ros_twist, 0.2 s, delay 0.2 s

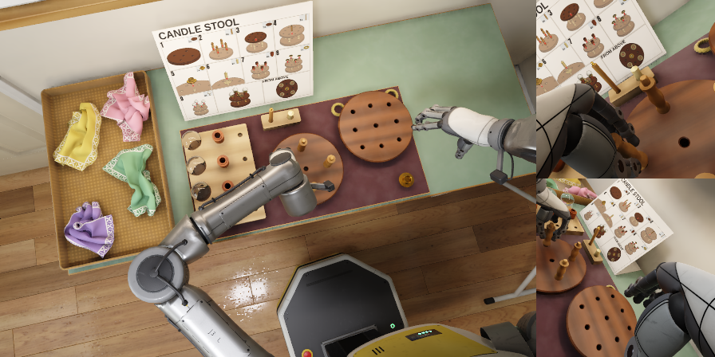R 530 -250 262, 0 0 -100, 87 50 0, 104, tips 9 -10 133, 25 112 135, 6 113 135, -11 113 131. L 605 100 82, -2 -2 -100, -100 0 2, 14, tips 16 -32 134, 26 -60 136, 7 -65 135, -11 -46 60. Base. Camera 423 217 1087, 17 -6 -98, -30 -95 0

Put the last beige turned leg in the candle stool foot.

right_twist: {linear: {x: 0.000, y: 0.000, z: 0.000}, angular: {x: 0.00, y: 0.00, z: 0.00}}
right_gripper: {position: 0.104}
right_thumb: {thumb_x: 0.000, thumb_y: 0.000, thumb_z: 0.000}
right_index: {index_x: 0.000, index_y: 0.000, index_z: 0.000}
right_middle: {middle_x: 0.000, middle_y: 0.000, middle_z: 0.000}
right_ring: {ring_x: 0.000, ring_y: 0.000, ring_z: 0.000}
left_twist: {linear: {x: 0.001, y: -0.002, z: -0.022}, angular: {x: 0.00, y: 0.00, z: 0.00}}
left_gripper: {position: 0.001}
left_thumb: {thumb_x: 0.000, thumb_y: 0.000, thumb_z: 0.000}
left_index: {index_x: 0.000, index_y: 0.000, index_z: 0.000}
left_middle: {middle_x: 0.000, middle_y: 0.000, middle_z: 0.000}
left_ring: {ring_x: 0.000, ring_y: 0.000, ring_z: 0.000}
cmd_vel: {linear: {x: 0.000, y: 0.000}, angular: {z: 0.00}}
